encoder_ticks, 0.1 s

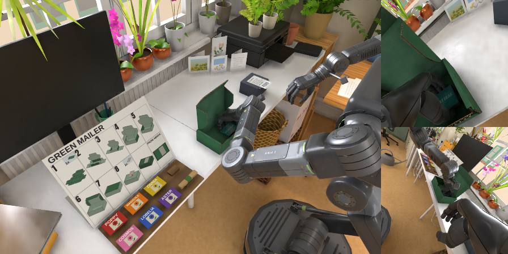R joints 39 97 -64 140 75 -21 -5, 295 -245 877, 11 13 -99, 64 75 17, 31, tips 15 24 124, 21 70 126, 4 70 125, -13 71 122, -28 72 109. L joints 52 12 -74 90 15 -81 71, 495 -26 753, 0 0 -100, -100 2 0, 47, tips 16 -14 124, 21 -76 125, 4 -76 125, -13 -76 121, -27 -73 109. Torso joints 271. Base. Camera 52 760 1609, 48 -54 -69, -76 -65 -2
2491,3155,1318,3642,2900,1811,1996,31,15,24,124,21,70,126,4,70,125,-13,71,122,-28,72,109,2643,2185,1202,3067,2222,1128,2856,47,16,-14,124,21,-76,125,4,-76,125,-13,-76,121,-27,-73,109,271,0,0,2048

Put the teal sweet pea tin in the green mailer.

2491,3155,1318,3642,2901,1811,1996,31,15,25,124,21,70,126,4,70,125,-13,71,122,-28,73,109,2643,2185,1202,3065,2222,1130,2856,32,15,-25,123,21,-70,125,4,-73,125,-13,-73,121,-27,-74,109,271,0,0,2048
